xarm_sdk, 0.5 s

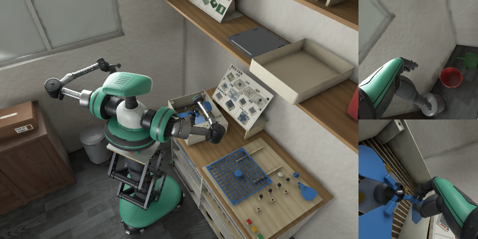R 543 -221 899, 32 -31 -90, 67 74 -1, 8, tips 15 35 124, 23 58 125, 6 59 124, -10 43 56, -22 41 51. L 365 405 1096, 0 0 -100, -91 -42 0, 96, tips 15 12 123, 21 -106 124, 4 -106 125, -13 -107 122, -28 -104 102. Base. Camera -753 -675 2271, 60 29 -74, 43 -90 -1
right.set_servo_cartesian([543.4, -220.9, 899.0, -179.1, 26.1, 137.9])
right.set_gripper_position(74)
right.move_thumb(14.8, 35.3, 123.7)
right.move_index(23.3, 58.4, 125.4)
right.move_middle(5.9, 59.0, 124.3)
right.move_ring(-10.0, 43.2, 55.8)
right.move_little(-21.8, 41.4, 50.7)
left.set_servo_cartesian([365.4, 404.8, 1095.6, -179.8, 0.0, -64.9])
left.set_gripper_position(850)
left.move_thumb(15.1, 12.0, 123.1)
left.move_index(21.1, -105.7, 124.2)
left.move_middle(4.0, -106.2, 125.3)
left.move_ring(-12.5, -106.9, 121.5)
left.move_little(-28.1, -104.4, 102.2)
base.move(0.0, 0.0, 0.0)

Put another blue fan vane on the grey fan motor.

right.set_servo_cartesian([542.8, -219.1, 898.2, -182.7, 32.4, 133.8])
right.set_gripper_position(0)
right.move_thumb(17.8, 57.1, 114.8)
right.move_index(21.7, 45.5, 120.4)
right.move_middle(5.5, 48.8, 120.0)
right.move_ring(-10.2, 43.5, 55.5)
right.move_little(-21.3, 41.4, 50.7)
left.set_servo_cartesian([365.3, 404.8, 1095.6, -179.8, 0.1, -64.9])
base.move(0.1, 0.1, 0.0)
